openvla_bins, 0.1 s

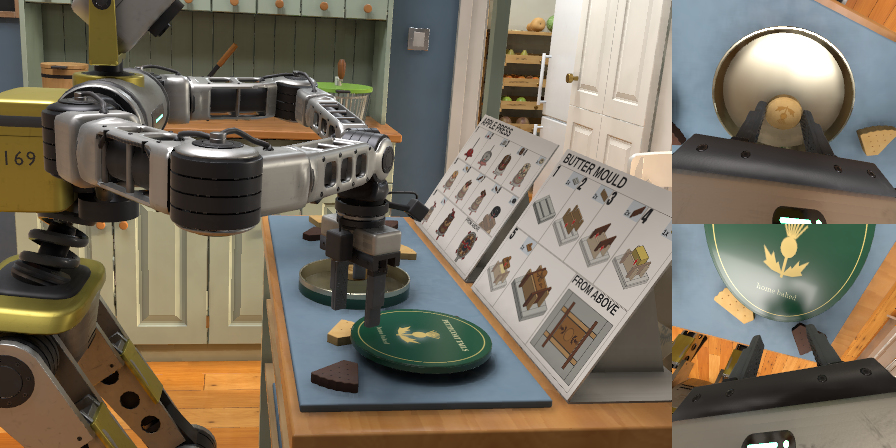R 26 114 1030, -5 96 27, 62 24 -75, 60. L 32 73 1319, -5 96 26, -25 -26 93, 49. Base. Camera 471, 5 -96 -26

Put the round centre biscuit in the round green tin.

128 128 128 128 128 128 139 128 132 129 128 128 128 103 128 128 128
